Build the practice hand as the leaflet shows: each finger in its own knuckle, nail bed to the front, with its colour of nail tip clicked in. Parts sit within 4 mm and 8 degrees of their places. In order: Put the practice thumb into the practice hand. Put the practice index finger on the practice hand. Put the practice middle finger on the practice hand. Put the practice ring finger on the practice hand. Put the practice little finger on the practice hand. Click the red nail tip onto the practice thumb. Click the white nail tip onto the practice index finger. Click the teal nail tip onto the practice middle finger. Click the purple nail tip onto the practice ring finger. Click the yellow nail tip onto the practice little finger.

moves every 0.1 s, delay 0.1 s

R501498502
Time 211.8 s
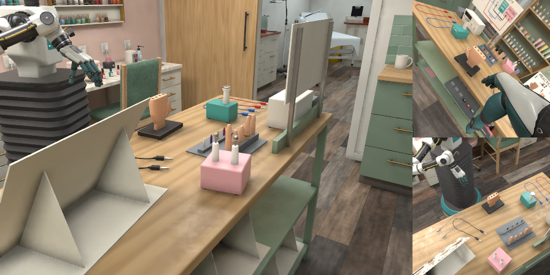C522 R386575569500600500598500480096t515488623i521606624m504606625r487607622l472604602e300547529

R501498500
R501499495499503501500
R501499485499506503500
R501498472498510504500
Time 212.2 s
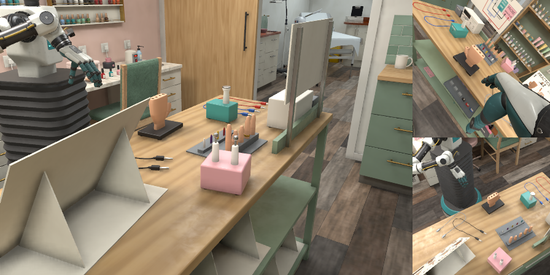C522 R386575567499600500598501478096t515488623i521606624m504606625r487607622l472604602e299546528

R499496459497514506500
R497492450495518507500
R494488441494522507500
R491482434493524506500
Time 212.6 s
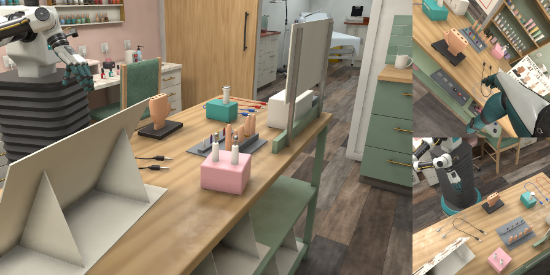C522 R384574549490599496590507458096t515488623i521606624m504606625r487607622l472604602e297538527

R487475429492526506500
R484467430491527505500e492450506
R481460432490527503500e494451509
R480452435489527502500
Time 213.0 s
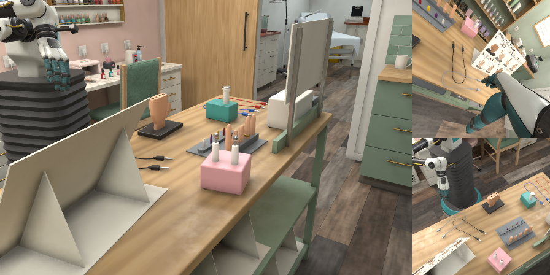C522 R378563519480598491568507427096t515488623i521606624m504606625r487607622l472604602e292519528

R479449443489525500500
R479444449489523499500
R481446459489521498500
R484451469490517498500
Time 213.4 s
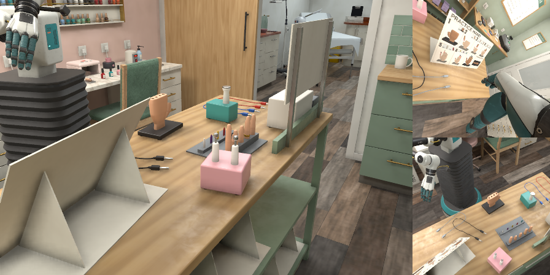C522 R369542495476596485539495408096t515488623i521606624m504606625r487607622l472604602e291499534

R486457477491514497500
R489466484493510497500
R493477490496507498500
R497487496
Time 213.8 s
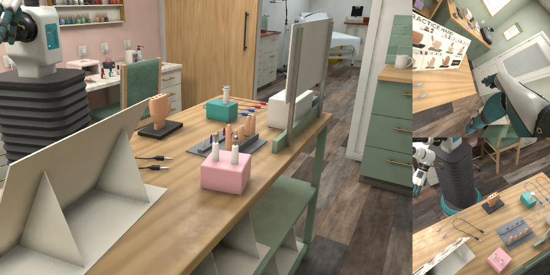C522 R364527486477595479521484404096t515488623i521606624m504606625r487607622l472604602e292488539

R500495500499501500500
hold
hold
hold
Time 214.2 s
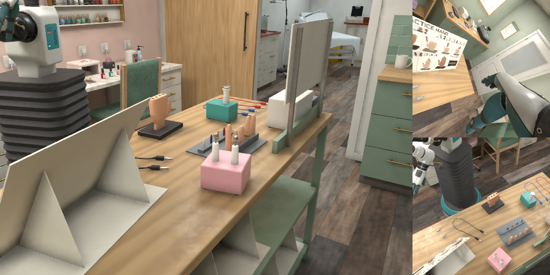C522 R363525485477595478519483403096t515488623i521606624m504606625r487607622l472604602e293486541

hold
hold
R500498502
R500497503
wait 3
B500498502
B502493510
